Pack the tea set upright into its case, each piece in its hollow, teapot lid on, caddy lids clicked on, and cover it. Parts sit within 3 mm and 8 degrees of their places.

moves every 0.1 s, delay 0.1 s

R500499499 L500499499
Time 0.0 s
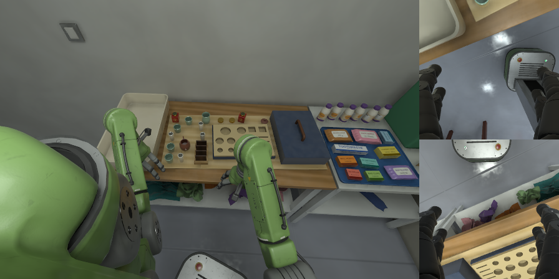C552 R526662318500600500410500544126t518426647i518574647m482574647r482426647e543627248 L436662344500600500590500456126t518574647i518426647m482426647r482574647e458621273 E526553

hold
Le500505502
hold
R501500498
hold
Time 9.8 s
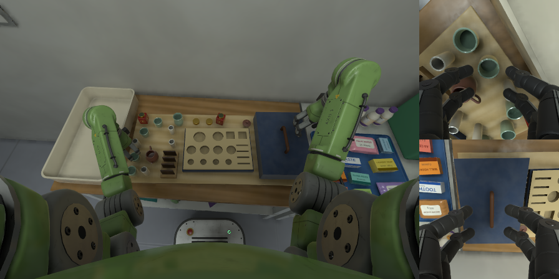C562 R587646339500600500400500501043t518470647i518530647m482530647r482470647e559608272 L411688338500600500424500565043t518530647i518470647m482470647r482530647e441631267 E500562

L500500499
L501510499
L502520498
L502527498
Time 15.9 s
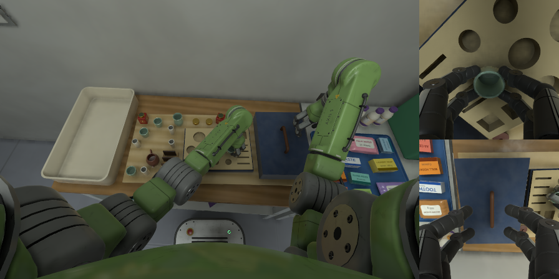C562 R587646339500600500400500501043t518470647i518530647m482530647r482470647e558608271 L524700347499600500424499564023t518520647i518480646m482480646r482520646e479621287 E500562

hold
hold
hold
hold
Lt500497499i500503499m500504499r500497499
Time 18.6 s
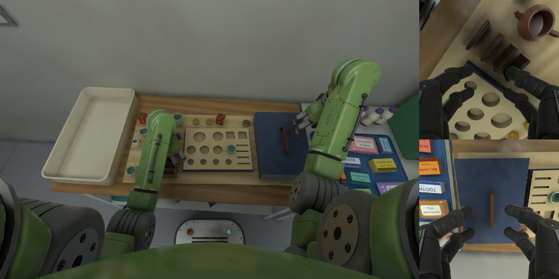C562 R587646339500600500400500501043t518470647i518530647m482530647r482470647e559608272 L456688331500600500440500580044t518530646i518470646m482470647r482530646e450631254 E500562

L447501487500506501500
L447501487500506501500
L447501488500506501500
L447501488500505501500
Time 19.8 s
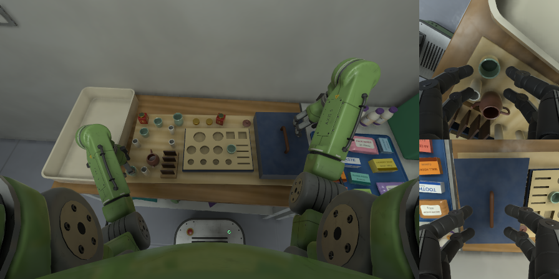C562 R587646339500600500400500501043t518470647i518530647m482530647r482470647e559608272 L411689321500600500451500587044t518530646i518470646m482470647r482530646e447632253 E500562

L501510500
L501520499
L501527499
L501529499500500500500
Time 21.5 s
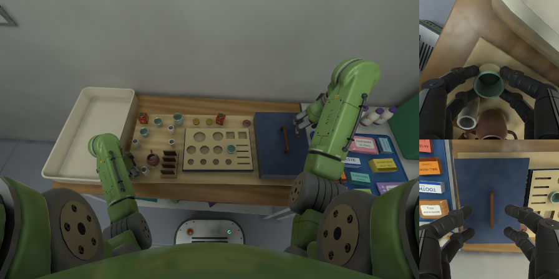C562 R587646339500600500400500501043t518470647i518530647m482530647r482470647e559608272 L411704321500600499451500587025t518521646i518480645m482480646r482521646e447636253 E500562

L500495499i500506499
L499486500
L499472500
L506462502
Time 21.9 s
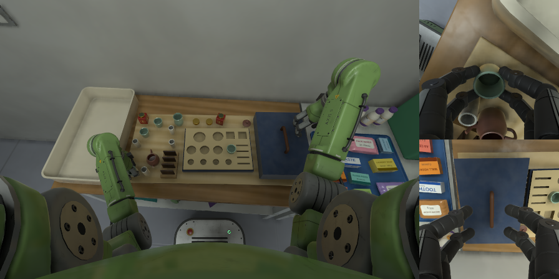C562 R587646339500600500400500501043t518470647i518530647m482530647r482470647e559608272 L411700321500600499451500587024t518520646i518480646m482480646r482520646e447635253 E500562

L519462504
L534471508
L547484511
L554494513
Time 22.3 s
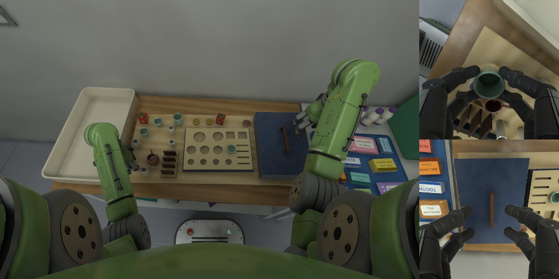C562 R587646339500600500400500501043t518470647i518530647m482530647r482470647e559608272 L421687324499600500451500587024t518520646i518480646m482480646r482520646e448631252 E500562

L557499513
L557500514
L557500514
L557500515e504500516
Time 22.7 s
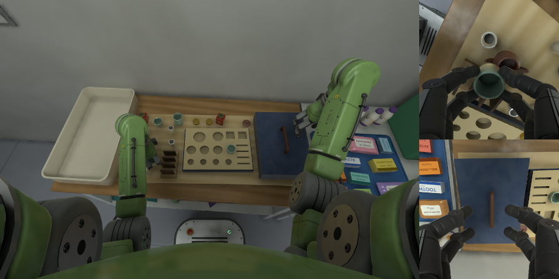C562 R587646339500600500400500501043t518470647i518530647m482530647r482470647e559608272 L444686330499600499451500587024t518520646i518480646m482480646r482520646e449630254 E500562

L557500515e506500519
L556500514e509498521
L556499514e512496523
L556500514e515496525
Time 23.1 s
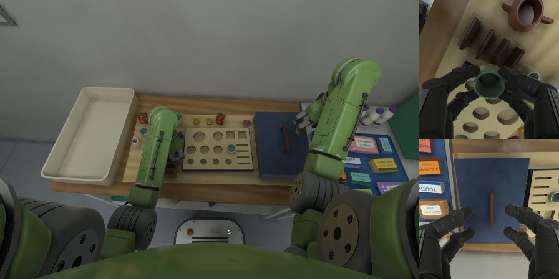C562 R587645339500600500400500501043t518470647i518530647m482530647r482470647e559608272 L468686336499600499451500587024t518520646i518480646m482480646r482520646e453629262 E500562

Re500499501 L556499514e518496526
L556499514
L556499514
L553503513
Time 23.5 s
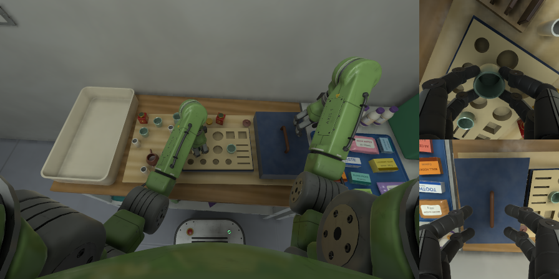C562 R587645339500600500400500501043t518470647i518530647m482530647r482470647e558607272 L491686342499600499451500587024t518520646i518480646m482480646r482520646e462626273 E500562

L549508512
L536515509
L519520504
L505518500
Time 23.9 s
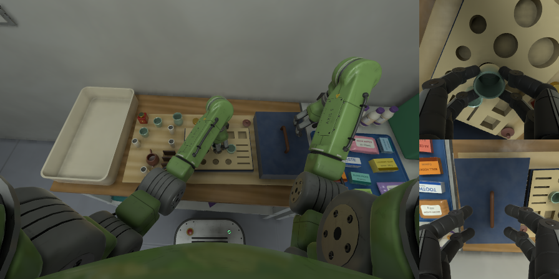C562 R587645339500600500400500501043t518470647i518530647m482530647r482470647e558607271 L508691347499600499451501587024t518520646i518480646m482480646r482520646e469624281 E500562

L499509499
hold
hold
hold
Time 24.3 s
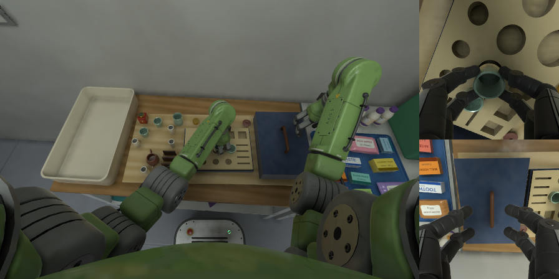C562 R587645339500600500400500501043t518470647i518530647m482530647r482470647e558607272 L509694347500600499451500587024t518520646i518480646m482480646r482520646e470625281 E500562

hold
hold
hold
hold
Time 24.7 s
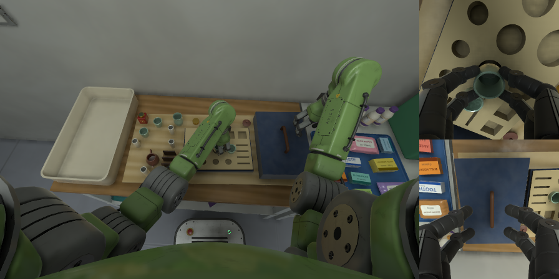C562 R587645339500600500400500501043t518470647i518530647m482530647r482470647e558607272 L509694347500600499451500587024t518520646i518480646m482480646r482520646e469625281 E500562

L497501499502500497500
L496504499503500494500
L496506498
L498505499501500498500
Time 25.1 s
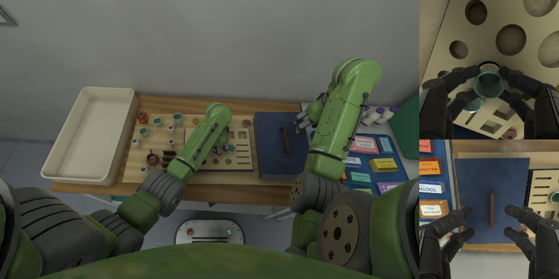C562 R587645339500600500400500501043t518470647i518530647m482530647r482470647e558607272 L508696347505600502451501587024t518520646i518480646m482480646r482520646e467627279 E500562

L498504499500500500500
L499504499500500502500
L500507500498500504500
L501510500497500505500i500507497
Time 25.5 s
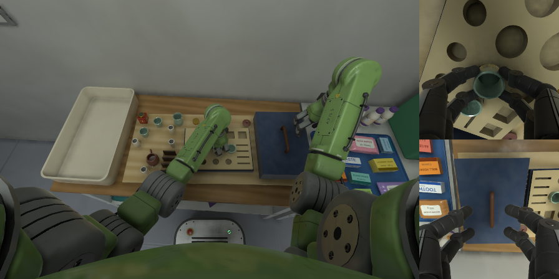C562 R587645339500600500400500501043t518470647i518530647m482530647r482470647e558607272 L508698347502600500451501587024t518519645i518478646m482479646r482519645e468627280 E500562

L501508501
Lt500498500i500509497r500496499
hold
hold
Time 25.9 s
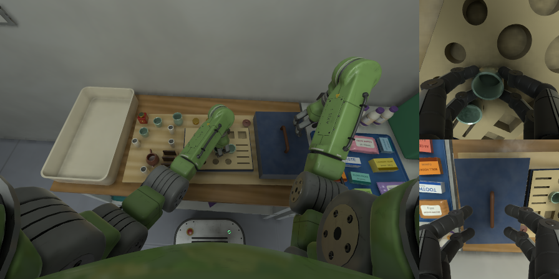C562 R587645339500600500400500501043t518470647i518530647m482530647r482470647e558607272 L509700347500600499451501587024t518520646i518479645m482480646r482519646e470626282 E500562

Lt500498499i500506499m500506499r500496499
Lt500499500i500502500m500502500r500499500
L499498500t500501500i500499500m500499500r500501500
L499497500t500501500i500498500m500498500r500501500
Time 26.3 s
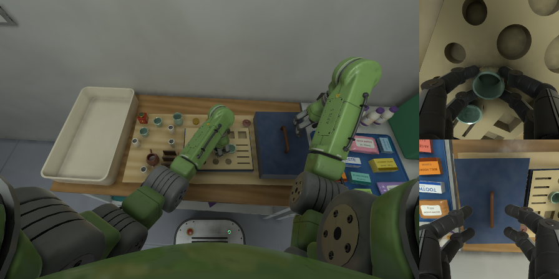C562 R587645339500600500400500501043t518470647i518530647m482530647r482470647e558607272 L509700347500600499451501587026t518520646i518478646m482479646r482520646e470626282 E500562

L499497500t500502500i500498500m500498500r500502500
L499494499t500503500i500497500m500497500r500502500
L498481499t500506500i500494500m500495500r500506500
L495468501t500506500m500495500r500506500
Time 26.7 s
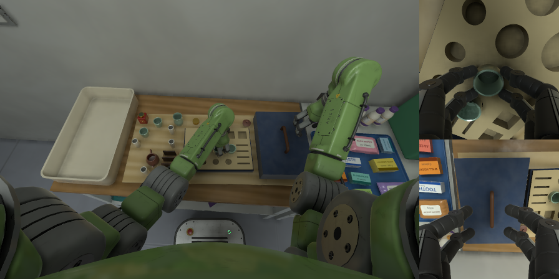C562 R587645339500600500400500501043t518470647i518530647m482530647r482470647e558607271 L508696347500600499451500587033t518524646i518475646m482476646r482523646e469625281 E500562

L483467507500497501500t500505500m500496500r500506500
L469474514499493501500
L456486519499484500500
L450497522500474500500m500499500
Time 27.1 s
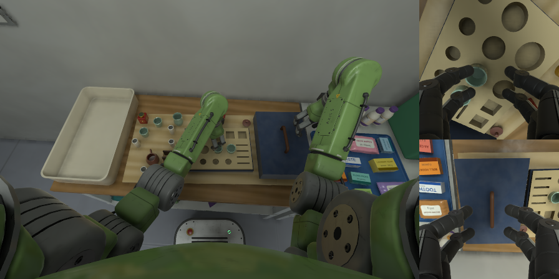C562 R587645339500600500400500501043t518470647i518530647m482530647r482470647e558607272 L497686353500600499441501581041t518529646i518471646m482472646r482528646e465622283 E500562

L447502523500468501500
L448501524500466501500
L448501524501466500500
L448501523501466500500
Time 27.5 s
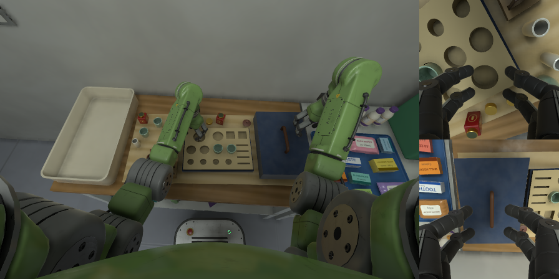C562 R587645339500600500400500501043t518470647i518530647m482530647r482470647e558607271 L476687363500600499410501544042t518529646i518471646m482471646r482529646e459621288 E500562

L448502523501467500500
L449501523501470501500
L457501519501479501500
L467500515501489501500
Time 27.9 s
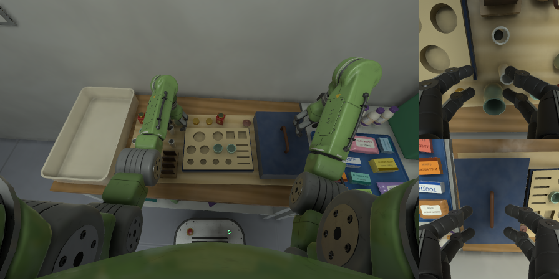C562 R587645339500600500400500501043t518470647i518530647m482530647r482470647e559607271 L455688372501600499400501504042t518529646i518471646m482471646r482529646e452617296 E500562

L482500508501496501500
L494499502
hold
hold
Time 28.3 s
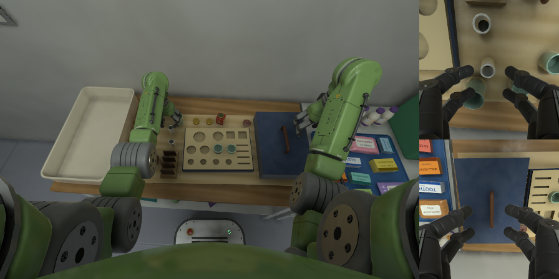C562 R587645339500600500400500501043t518470647i518530647m482530647r482470647e559607271 L451688375500600500400500500042t518529646i518471646m482471646r482529646e450617298 E500562

hold
hold
L501514499t500496500i500504500m500505500r500496500
L501526498
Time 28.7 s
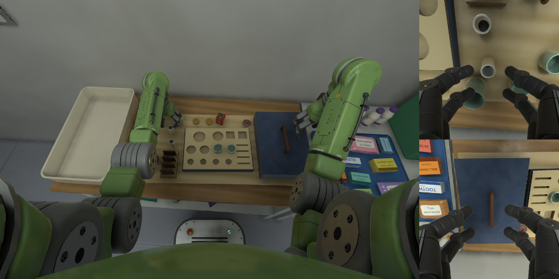C562 R587645339500600500400500501043t518470647i518530647m482530647r482470647e559607271 L451690375500600500400500501041t518528646i518471646m482472646r482528646e450617298 E500562

L501530498t500496500
L500523499t500496500i500504500m500505500r500496500
L500513498t500496500r500496500
L500504498i500504500
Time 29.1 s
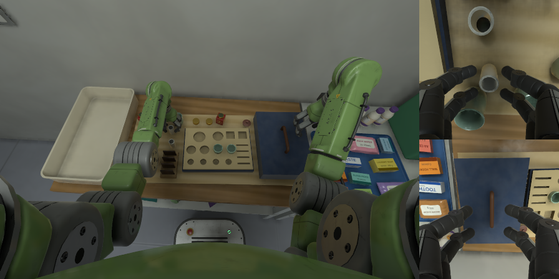C562 R587645339500600500400500501043t518470647i518530647m482530647r482470647e558607271 L451700374500600499400500501030t518523646i518476646m482478646r482523646e450619299 E500562

L500499499m500503499
Lt500495498i500508498m500509497r500492498
Lt500500501i500499500m500501500r500500501
Lt500497499i500504499m500504499r500496499
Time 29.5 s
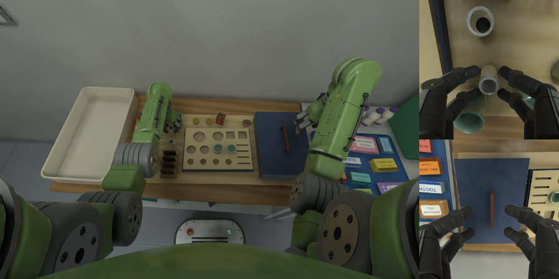C562 R587645339500600500400500501043t518470647i518530647m482530647r482470647e558607271 L451700374500600500400500501021t518519645i518482645m482484645r482518645e450619299 E500562

Lt500498501i500501502m500501502r500499501
Lt500496500r500496500
Lt500497501i500502501m500502501r500497501
Lt500496500i500505500m500504500r500496500
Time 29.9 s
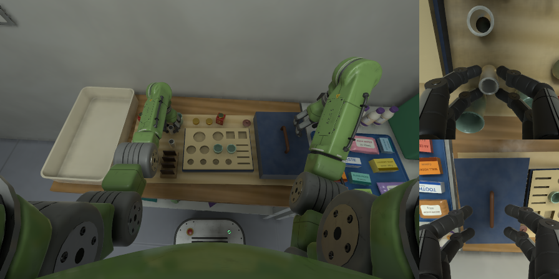C562 R587645339500600500400500501043t518470647i518530647m482530647r482470647e558607271 L451700374500600500400500501018t518516646i518482647m482484647r482516646e450619299 E500562

Lt500496500i500505500m500505500r500496500
Lt500495500i500505500m500505500r500496500
Li500505500m500503500r500496500
Lt500498499i500505498m500504498r500496499
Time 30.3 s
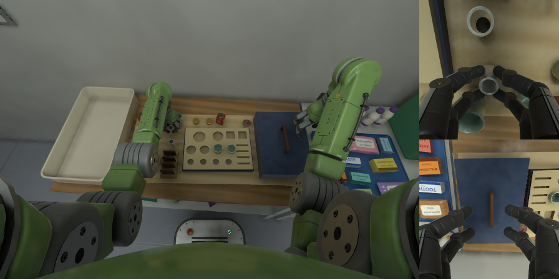C562 R587645339500600500400500501043t518470647i518530647m482530647r482470647e558607271 L451700374500600500400500501007t518511646i518488647m482489647r482512646e450619299 E500562

Lt500499500i500502500m500501500r500499500
Lt500498499i500503499m500503499r500498499
Lt500496499i500505498m500506498r500495498
hold
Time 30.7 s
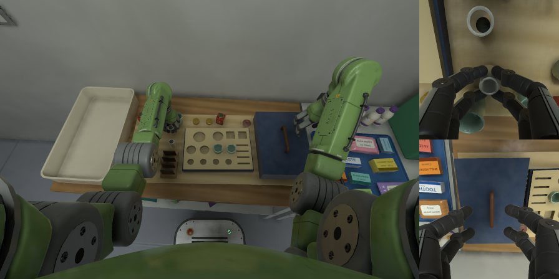C562 R587645339500600500400500501043t518470647i518530647m482530647r482470647e558607271 L451700374500600500400500501002t519509646i518491646m482491646r482510646e450619299 E500562

L500498499
L500495499
L500486499
L500474499m500503499
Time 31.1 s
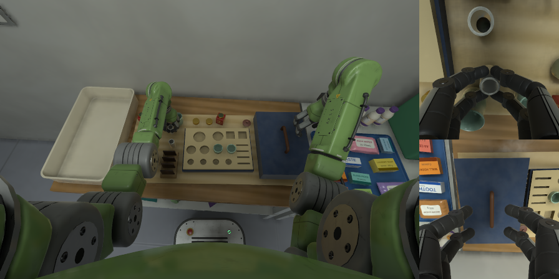C562 R587645339500600500400500501043t518470647i518530647m482530647r482470647e559607271 L451697374500600500400500501001t519509646i518492645m482493645r482509645e450619298 E500562

L504465496t500497499
L513462491
L525470483e509500487
L536482476e512504482
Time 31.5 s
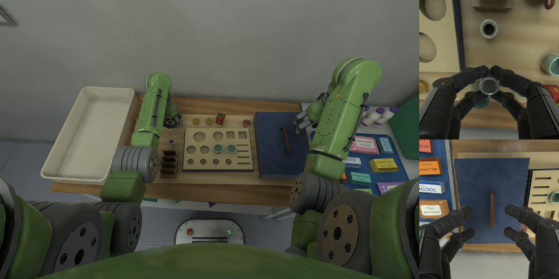C562 R587645339500600500400500501043t518470647i518530647m482530647r482470647e559607271 L457683371500600501400500501000t519508646i518492645m482493645r482509645e452618293 E500562

L543494471e514506479
L546498470e514506479
L547500470499500499500t500498499i500503499r500497499
L546500471
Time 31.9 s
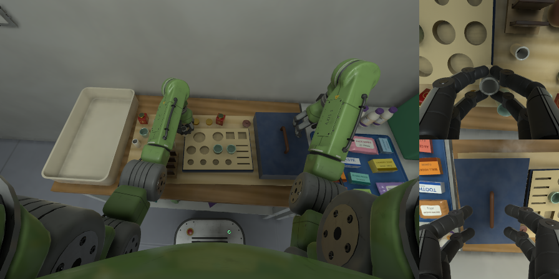C562 R587646339500600500400500501043t518470647i518530647m482530647r482470647e558608271 L477683358500600501400500500000t519508646i518492645m482493645r482509645e458621284 E500562

L546500470i500502499m500502499
L546500471t499499499
L547499471
L547500471
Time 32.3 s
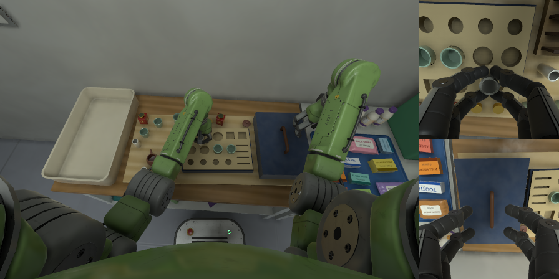C562 R587646339500600500400500501043t518470647i518530647m482530647r482470647e558608272 L494683348500600500400500500001t518509645i518492645m482492646r482509645e463622277 E500562

L546501471t500497499i500503499m500504499
L546500471
L542504473
L536511476i500504499r500496498
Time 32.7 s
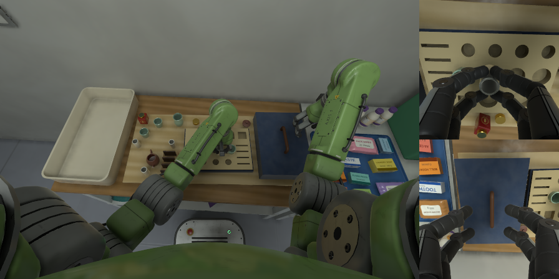C562 R587646339500600500400500501043t518470647i518530647m482530647r482470647e558608272 L513684336499600500400499500000t519508645i518492645m482493646r482509645e468621274 E500562

L525517483
L512520491
L502516497
L499507499t500498499i500503499r500497499
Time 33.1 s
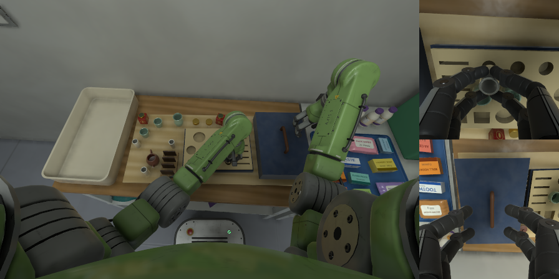C562 R587646339500600500400500501043t518470647i518530647m482530647r482470647e558608272 L520691332499600500400499500000t519508645i518492646m482493646r482509645e471623273 E500562

L499501499
Lt500499500r500498500
Lm500503499
Li500502499
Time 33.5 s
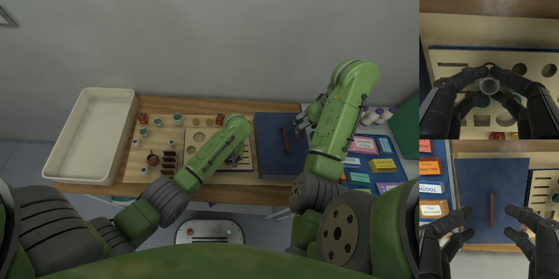C562 R587646339500600500400500501043t518470647i518530647m482530647r482470647e558608272 L520692332500600500400500500001t519509646i518492646m482493646r482509646e471623273 E500562

Li500501499m500501499r500498499
L499501499t499499499i501500500m500500499r500499499
L499503499t499500500i500499501m500499500
L499506499r501500500
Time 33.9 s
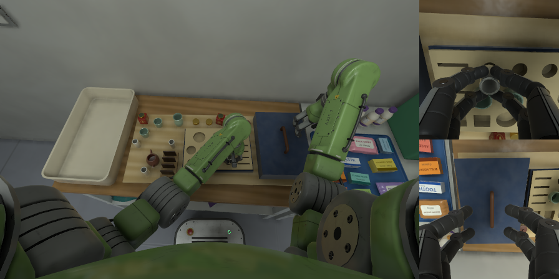C562 R587646339500600500400500501043t518470647i518530647m482530647r482470647e558608272 L520692332500600500400500500002t518509646i518491646m482492646r482509645e471623273 E500562

L499509499t500498499i500503499m500503499r500498499
L499511499i500504498m500505498r500497499
L499511499m500504498
L499508499
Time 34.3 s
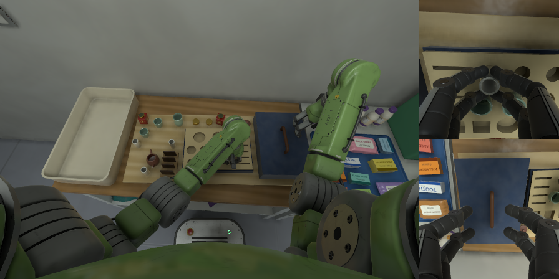C562 R587646339500600500400500501043t518470647i518530647m482530647r482470647e558608272 L520697332500600500400500500001t519508646i518492646m482493645r482509645e471624273 E500562

hold
Lt500497499i500503499m500503499r500496499
hold
Lt500498499r500497499
L499499499t500499500i500501500m500501500r500499500
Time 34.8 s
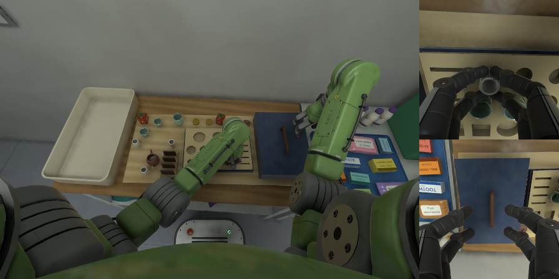C562 R587646339500600500400500501043t518470647i518530647m482530647r482470647e558608272 L520698332500600500400500500001t519509646i518491646m482492646r482509646e471625273 E500562

Lt500501500i500499500m500499500r500501500
L500498498t500502500i500499500r500502500
Lt500503500i500498500m500498500r500503500
L499497499t500503500i500497500m500497500r500503500
L499494500t500506500i500493500m500493500r500507500
L498483500t500509500i500490500m500490500r500509500
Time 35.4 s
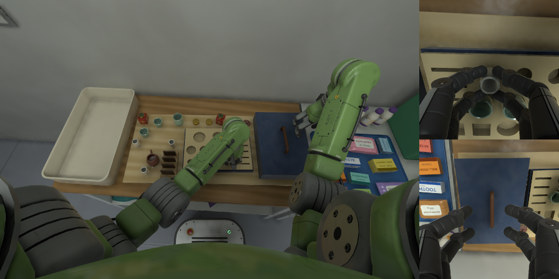C562 R587646339500600500400500501043t518470647i518530647m482530647r482470647e558608272 L520696331500600500400500500008t519512646i518488646m482489646r482512646e471624273 E500562

L494474501t500508501m500491501r500508501
L481475505i500494501
L466483510m500497501
L455492514500500500500m500498500
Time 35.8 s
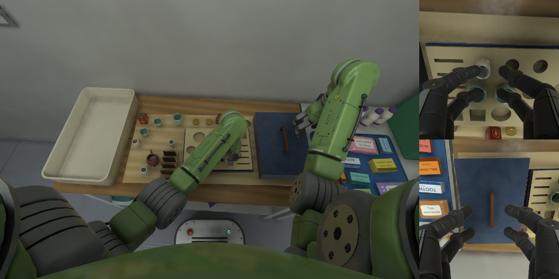C562 R587646339500600500400500501043t518470647i518530647m482530647r482470647e558608272 L513687334500600500400500500025t519520647i518480647m482480646r482520646e467623272 E500562

L451499516r500501500
L450502516m500499500
L450502516
L451501517
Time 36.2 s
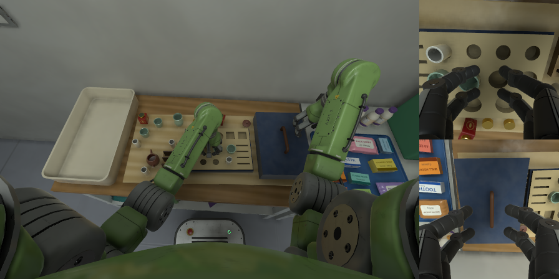C562 R587646339500600500400500501043t518470647i518530647m482530647r482470647e558608272 L493687341501600500400501500025t519520647i518479647m482479646r482521646e460624271 E500562

L450502516e488505504
Re500500501 L450502516e488506505
L450502516
L451501517
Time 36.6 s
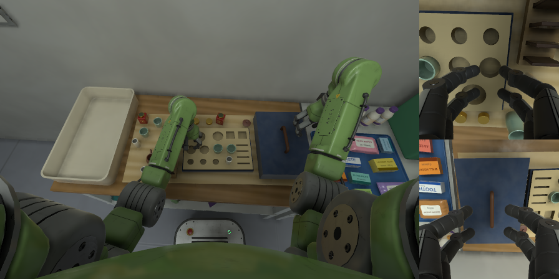C562 R587645339500600500400500501043t518470647i518530647m482530647r482470647e558607272 L470688349501600500400501501025t519520647i518479647m482479646r482521646e455625273 E500562

L452501516
L459501513
L468500510
L482499505
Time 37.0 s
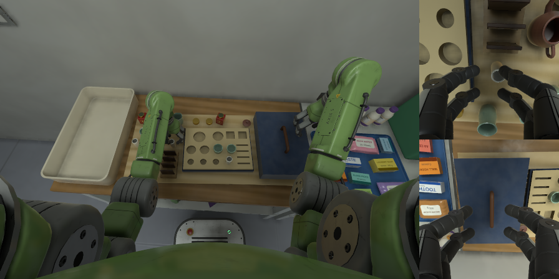C562 R587645339500600500400500501043t518470647i518530647m482530647r482470647e559607271 L455688354501600500400501501025t519520647i518479647m482479646r482521646e451624277 E500562

L494499501
hold
hold
hold
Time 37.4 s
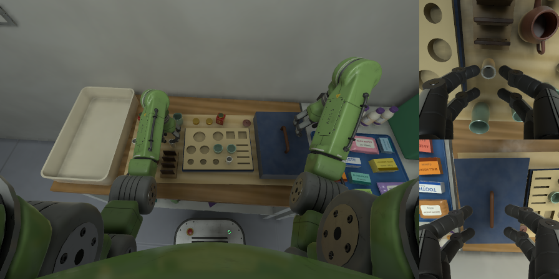C562 R587645339500600500400500501043t518470647i518530647m482530647r482470647e558607272 L453688355500600500400500501025t519520647i518479647m482479646r482521646e451624278 E500562

L501513500
L501526500
L500529500
L500524499
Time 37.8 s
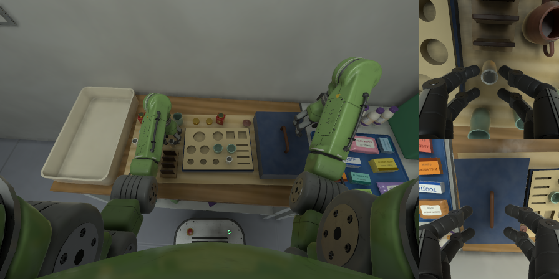C562 R587645339500600500400500501043t518470647i518530647m482530647r482470647e558607271 L454696355500600500400500501025t519520647i518479647m482479646r482521646e451626278 E500562

L500513499
L500505498
hold
hold
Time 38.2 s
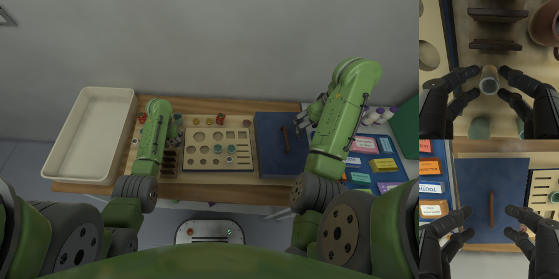C562 R587645339500600500400500501043t518470647i518530647m482530647r482470647e558607271 L454700355500600500400500501025t519520647i518479647m482479646r482521646e451627278 E500562

Lt500497500i500503500m500503500r500498500
Lt500495500i500505500m500505500r500495500
Lt500495500i500505500
Lt500495500i500506500m500505500r500495500
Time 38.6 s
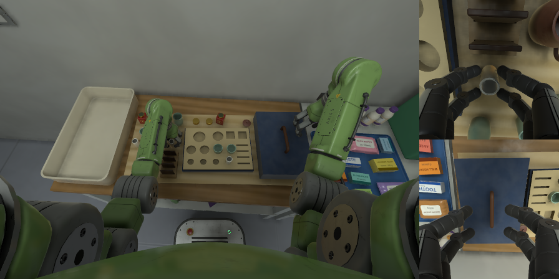C562 R587645339500600500400500501043t518470647i518530647m482530647r482470647e558607271 L454700355500600500400500500017t519516647i518483647m482483647r482517646e451627278 E500562

Lt500495500i500506500m500505500r500495500
Lt500495500i500506500m500505500r500495500
Lm500505500r500495500
Lt500497499i500505498m500504499r500496499
